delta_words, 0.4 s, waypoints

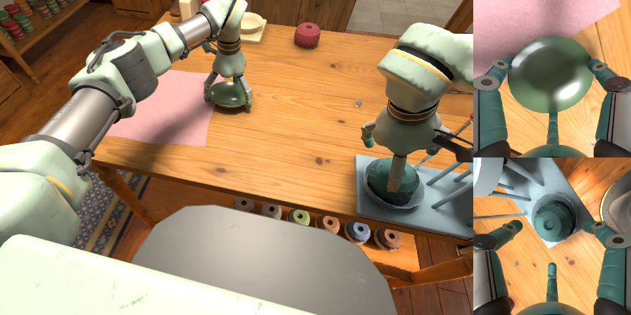R 316 395 264, 39 92 4, -92 39 -9, 104, tips 0 -60 147, 52 30 146, -52 30 147. L -19 504 580, 0 100 2, 23 -2 97, 125, tips 0 70 149, 63 -34 148, -62 -33 148. Camera 1333, 0 83 56, 100 0 0

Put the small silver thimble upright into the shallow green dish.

R right 0 tipaway 0 close 1t500499500i500500500m500500500 L right 1 down 10 near 2 tipnear 1 close 20t500495500i487505501m512504501
